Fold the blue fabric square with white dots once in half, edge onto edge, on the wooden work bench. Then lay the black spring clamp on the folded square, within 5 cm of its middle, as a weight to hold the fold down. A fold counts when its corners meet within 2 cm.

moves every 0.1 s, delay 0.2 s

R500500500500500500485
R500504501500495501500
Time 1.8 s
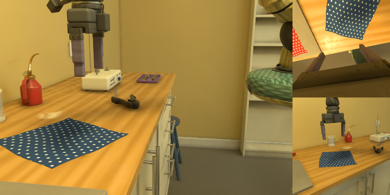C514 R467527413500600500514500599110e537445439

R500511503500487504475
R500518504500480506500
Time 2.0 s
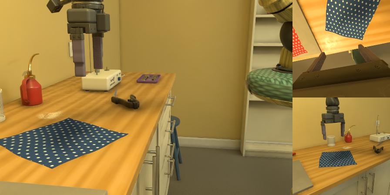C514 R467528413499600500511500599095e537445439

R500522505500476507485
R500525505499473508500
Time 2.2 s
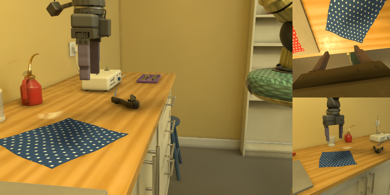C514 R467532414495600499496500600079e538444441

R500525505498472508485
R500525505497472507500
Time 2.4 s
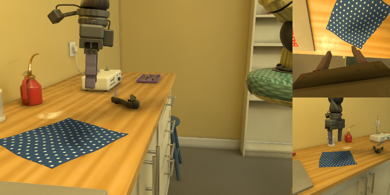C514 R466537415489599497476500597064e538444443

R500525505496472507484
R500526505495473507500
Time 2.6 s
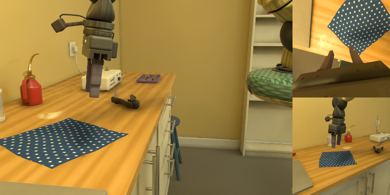C514 R466543416485599492455500589049e536444447

R500526505495473506496
R500527505496477505500
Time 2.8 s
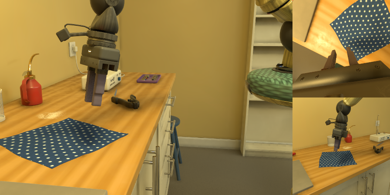C514 R466549417482597485438500578033e534445453

R500528504496484503500
R501525502497491502500
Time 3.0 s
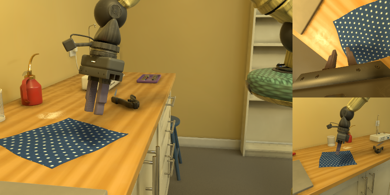C514 R466555418481596479424500565029e530449459

R501519501
R501511500500499500500
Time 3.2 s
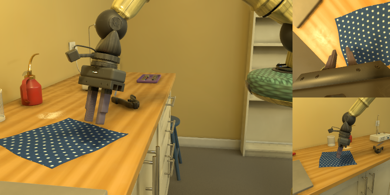C514 R466561419482595475419500559029e527452463

hold
hold
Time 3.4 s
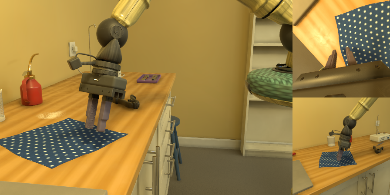C514 R466564419482595475419500559029e526454463

hold
hold
R499510500
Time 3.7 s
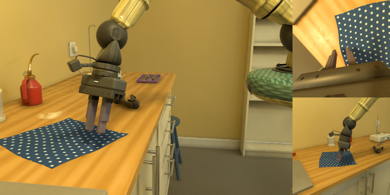C514 R466564419482595475419500558029e526454463

R498520500
R498522499
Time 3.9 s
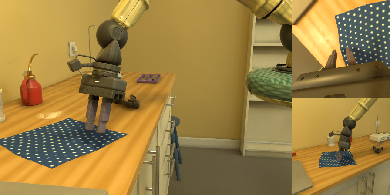C514 R466565419482595475419500559029e525455463

R499518499
R500512500
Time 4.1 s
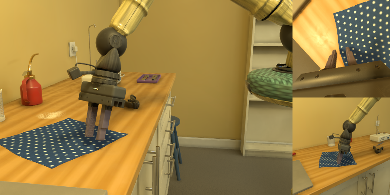C514 R466571419482595475419500558029e523459462

R500508500
R500504500
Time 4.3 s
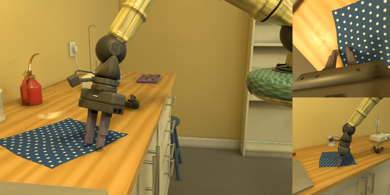C514 R466574419482595475419500559029e522461462

hold
R501501500500500500493
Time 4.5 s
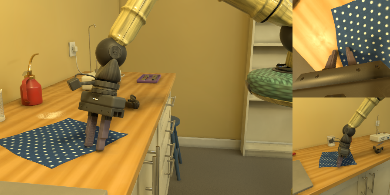C514 R465574419482595475419500559029e522461462

hold
hold
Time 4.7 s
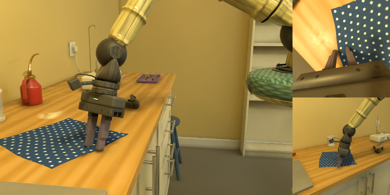C514 R465574419481595475419500559022e522461461

hold
hold
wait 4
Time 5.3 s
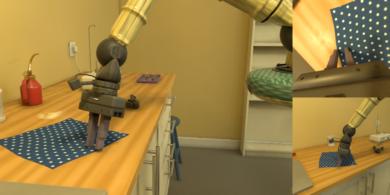C514 R465574419481595475419499559022e522461461

hold
hold
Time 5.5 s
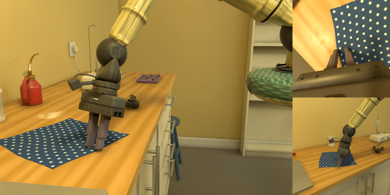C514 R465574419481595475419500559022e522461462

R500501500
hold
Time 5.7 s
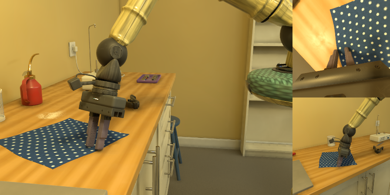C514 R465574419481595475419500559022e522461462

hold
R500501500500501499490
R500501500500501499490
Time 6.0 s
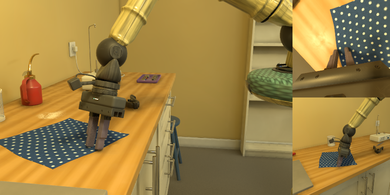C514 R465574419481595475419500558022e522461462

R500501500500500500500
R501501500
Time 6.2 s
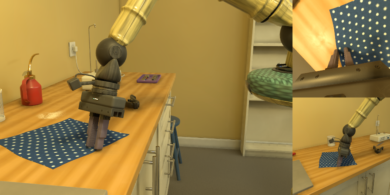C514 R465574419482595475419500559012e522461461

hold
hold
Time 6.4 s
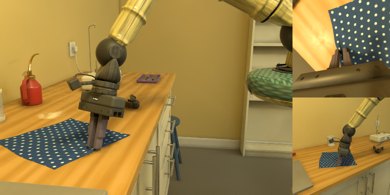C514 R465574419481595475419500559012e522461461

R501501500500500500496
hold
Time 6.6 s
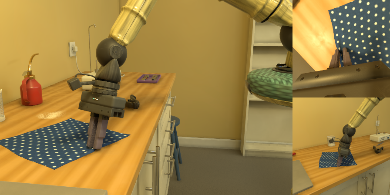C514 R465574419481595475419500559012e522461461

R501501500500500499500
R500501500500500499495
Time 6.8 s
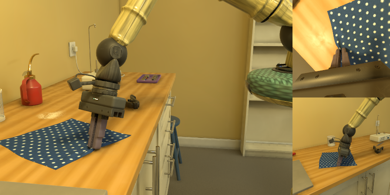C514 R465574419481595475419499559006e522461461

hold
hold
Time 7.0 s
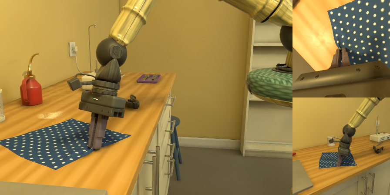C514 R465574419482595475419500559002e522461461

hold
R499497501
R497493503
R493490505
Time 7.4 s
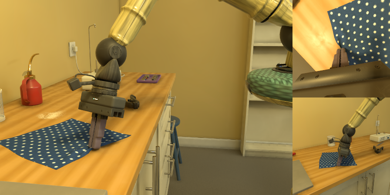C514 R465574419482595475419500559002e522461461

R491490508
R487493510
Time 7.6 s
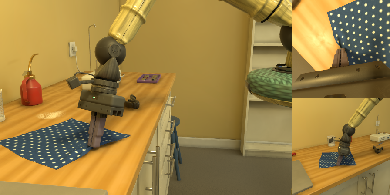C514 R464572420482595475419500559002e522460463

R484496513
R483498514
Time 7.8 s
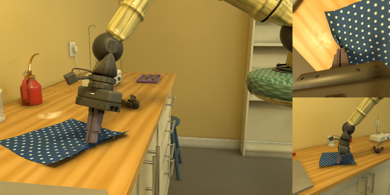C514 R462570422482595475419500559002e522461464

R482500514
R479502516
